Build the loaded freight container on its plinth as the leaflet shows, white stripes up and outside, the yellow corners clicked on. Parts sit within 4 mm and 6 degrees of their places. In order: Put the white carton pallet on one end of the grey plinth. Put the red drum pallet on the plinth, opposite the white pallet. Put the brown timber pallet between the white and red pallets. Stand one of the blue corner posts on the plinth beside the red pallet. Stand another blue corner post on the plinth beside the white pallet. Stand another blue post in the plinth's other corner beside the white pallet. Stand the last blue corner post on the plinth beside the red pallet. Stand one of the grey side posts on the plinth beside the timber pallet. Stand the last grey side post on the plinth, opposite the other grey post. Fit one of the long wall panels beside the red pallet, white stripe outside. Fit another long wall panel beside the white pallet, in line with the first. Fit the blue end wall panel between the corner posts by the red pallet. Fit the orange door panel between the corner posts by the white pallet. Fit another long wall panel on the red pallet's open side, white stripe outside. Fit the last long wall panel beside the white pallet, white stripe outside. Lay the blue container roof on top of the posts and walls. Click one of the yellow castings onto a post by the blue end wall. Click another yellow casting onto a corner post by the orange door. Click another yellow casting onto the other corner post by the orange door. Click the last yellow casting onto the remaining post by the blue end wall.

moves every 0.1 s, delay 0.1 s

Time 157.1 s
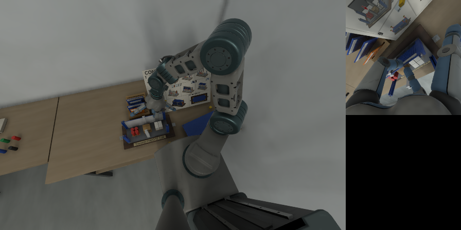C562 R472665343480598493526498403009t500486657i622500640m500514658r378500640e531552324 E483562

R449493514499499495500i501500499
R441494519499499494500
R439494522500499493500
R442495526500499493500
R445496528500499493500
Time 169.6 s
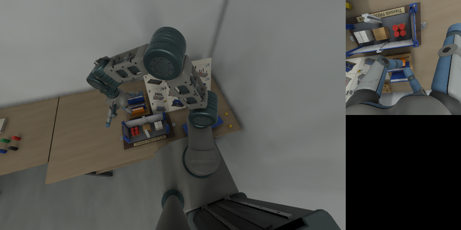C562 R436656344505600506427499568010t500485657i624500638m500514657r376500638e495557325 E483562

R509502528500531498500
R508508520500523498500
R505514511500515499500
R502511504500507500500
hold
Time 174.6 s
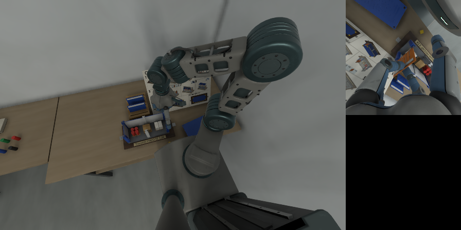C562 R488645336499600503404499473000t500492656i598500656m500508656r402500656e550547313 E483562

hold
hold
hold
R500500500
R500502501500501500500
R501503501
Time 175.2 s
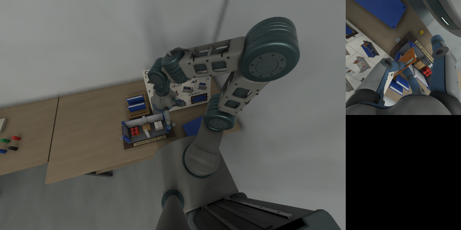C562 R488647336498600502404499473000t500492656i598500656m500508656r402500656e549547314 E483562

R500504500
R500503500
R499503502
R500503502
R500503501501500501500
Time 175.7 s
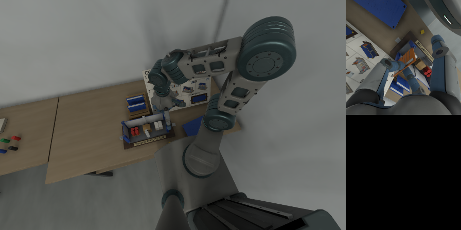C562 R488649337499600502404499474000t500492656i597500656m500508656r402500656e548547314 E483562

R500504499
R499504498502500500500
R499504498502500500500
R501503498502500501500
R503503498502500501500
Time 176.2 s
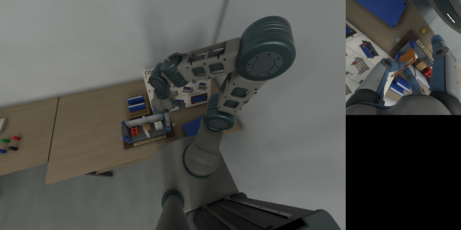C562 R488651336498600504404499474000t500492656i597500656m500508656r402500656e547547314 E483562

R504503499
R502503499502500500500
R500504498e498500496
R498503498
hold
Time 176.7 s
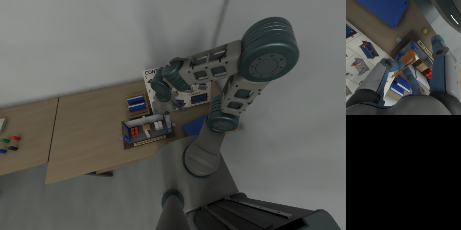C562 R489653336497600507404499474000t500492656i597500656m500508656r402500656e547547313 E483562

hold
hold
hold
R501508499502500501500t500517490m500473480r501500500
R501516498503500502500t500513492m500477484
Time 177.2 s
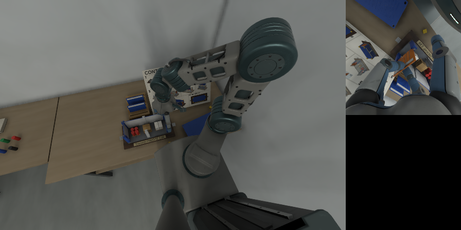C562 R489653336497600508404499474000t500492656i597500656m500508656r402500656e547547313 E483562

R501522498t500511494m500480487
R501525499t500510495m500482489e483504501
R500525500t500509495m500484490e481506500
R500522499t500508496m500485492e483506500
R500518500m500486492e486505502
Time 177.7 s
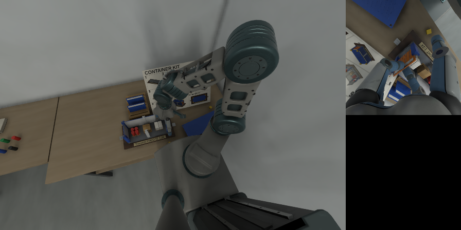C562 R489666335496599510404499474000t500491657i597500656m500509656r403500656e540548314 E483562

R500513500t500507496m500487492e490504502
R501506500m500487492
hold
Rt500507497m500488493
R500500500
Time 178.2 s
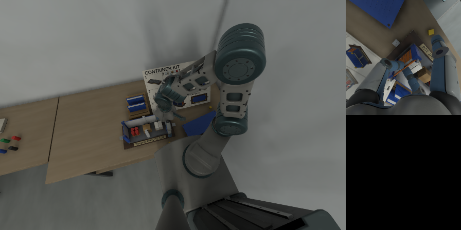C562 R489670335495599510404498473000t500491657i597500656m500509657r403500656e536550314 E483562

Rt500505498m500491495
Rt500502499m500497498
Rt500499500m500501500
Rt500497500m500503500
Rt500496500
hold
Ri503500498m500501500r497500498
Rt500499500i515500492m500502500r486500493
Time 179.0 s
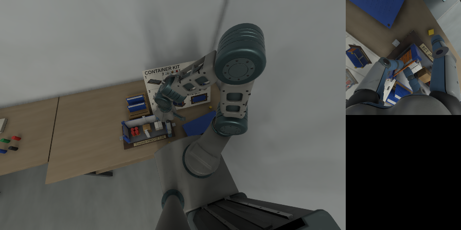C562 R489670335495599510404498473006t500487657i597500656m500512657r403500656e536550314 E483562

Rt500499500i517500490r485500491
Ri516500490r482500489
R500498500i509500493r486500490
R500489499i507500495r489500491
R497480499500502500500i506500495r493500494
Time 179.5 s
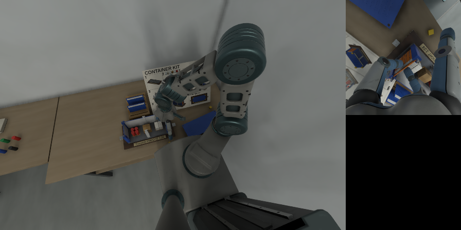C562 R489670335495599510404498473009t500486657i616500645m500514657r383500644e536550314 E483562

R486482504501508500500i505500495
R473489509501516500500i505500496
R459497515501526501500
R451500519501534503500
R450501519500538505500
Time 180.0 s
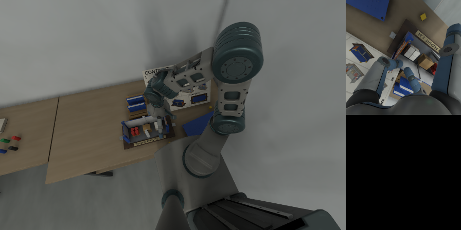C562 R479663339497599512400498497009t500486657i623500639m500514657r376500638e532550316 E483562

R452499519498539506500
R454498519498539505500
R454498519498539502500
R452497520500539498500
R451496521502538495500e446524514
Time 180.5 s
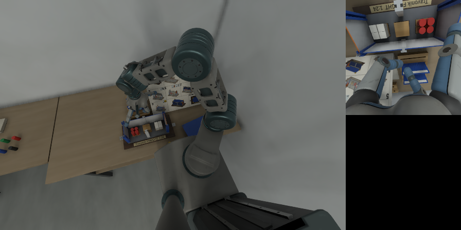C562 R453663349500599511423493564009t500486657i624500638m500514657r376500638e510558324 E483562

R453494521504533493500e442526510
R458493519506527492500e442526505
R471500512505518494500
R485508506503509497500
R496507504502504499500
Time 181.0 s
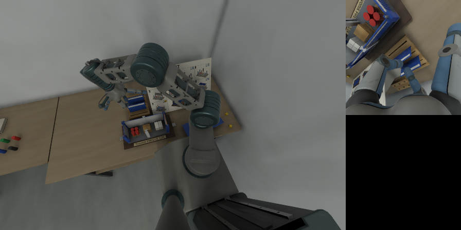C562 R431660358518598512468494595009t500486657i624500638m500514657r376500638e482570329 E483562

R500502502501501500500
hold
hold
R502510503498499500500
R504520506495499499500
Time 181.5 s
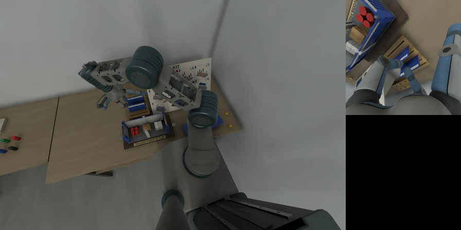C562 R430662360519597512472493596009t500486657i624500638m500514657r376500638e479572329 E483562

R505523506
R505521503
R504520500
R504518501
R503511501
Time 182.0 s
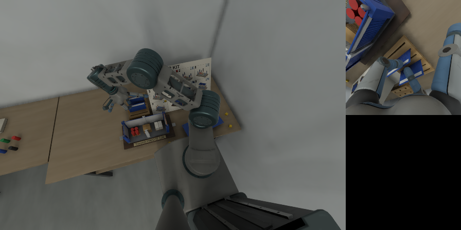C562 R432674361520598508471498596009t500486657i624500638m500514657r376500638e478578333 E483562

hold
hold
hold
Rt500504500m500496500
R500500500
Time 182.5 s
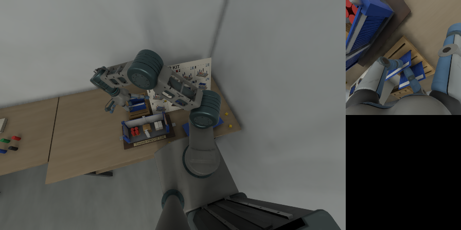C562 R433676361520598508471498596008t500487657i624500638m500514657r376500638e478578333 E483562

Rt500505500
Rt500505500m500496500
Rt500501500m500499500
Rt500503497i499500501m500493496r501500501
Rt500507495i496500504m500486492r504500504
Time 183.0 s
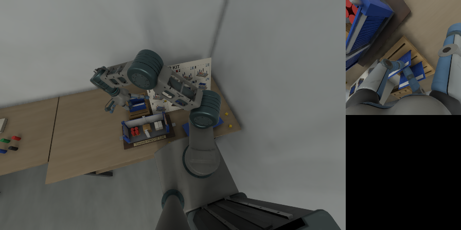C562 R433676362520598508471498596002t500491658i624500638m500511658r376500638e478578333 E483562

Rt500511493i493500506m500482489r507500506
Ri493500506m500484490r507500506
R500498500t500513493i493500506m500481488r507500506
R500487500t500520487i493500505m500471478r507500505
R500476498t500521486i494500505m500469476r506500505
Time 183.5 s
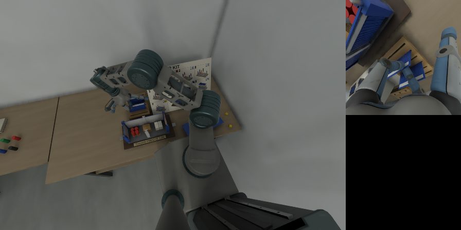C562 R433675361520598508471498596000t500492656i615500646m500509656r385500646e478578333 E483562

R501468489i495500504m500468475r505500504
R502464478i494500504r506500504
R504460465500500500500i498500501r502500501
R507458455501501502500
R509458450502501504500i498500501r502500501
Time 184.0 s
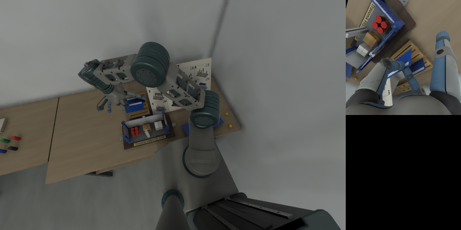C562 R434657350519598509471497596000t500492656i608500651m500509656r392500651e484568328 E483562

R511461448502500504500i495500503r505500503
R511471444501500503500e527486477
R511481441499501502500
R510488446498501500500
R508493457498500498500i498500501r502500501
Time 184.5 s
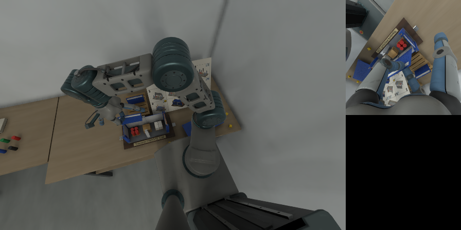C562 R439640321512599511472493596000t500492656i604500653m500509656r396500653e499558315 E483562

R505504473498500498500
R503512487
R501510496
R500504500499500499500i498500501r502500501
R500500500
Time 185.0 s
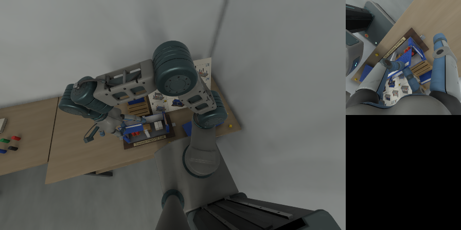C562 R441643311514599509472495596000t500492656i602500654m500509656r398500654e500557312 E483562

hold
R500501500
R499506500500501498500
R499510499500501496500
R499508499
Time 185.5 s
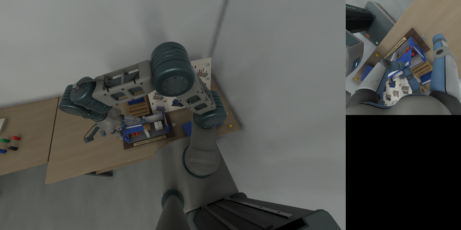C562 R441644311517598509473496596000t500492656i601500655m500509656r399500655e499558312 E483562

hold
hold
hold
hold
R500501500501500499500
